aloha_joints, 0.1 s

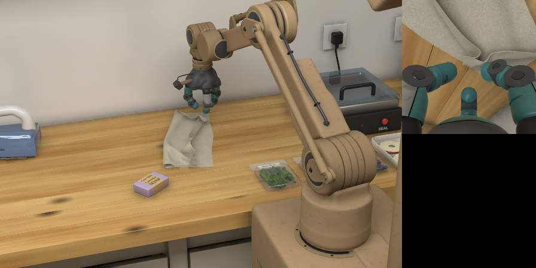R joints 81 53 114 0 90 12, 144 -688 71, 0 0 -100, -4 -100 0, 34, tips 0 -27 119, 24 14 119, -24 14 119. Torso joints 52. Camera 590 1119 885, -21 -87 -44, -97 25 -4
[1.407, 0.923, 1.995, 0.000, 1.568, 0.207, 0.25, 0.000, -0.027, 0.119, 0.024, 0.014, 0.119, -0.024, 0.014, 0.119, 0.052]

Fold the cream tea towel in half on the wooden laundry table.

[1.410, 0.912, 2.030, 0.000, 1.568, -0.005, 0.24, 0.000, -0.025, 0.119, 0.022, 0.013, 0.119, -0.022, 0.013, 0.119, 0.052]
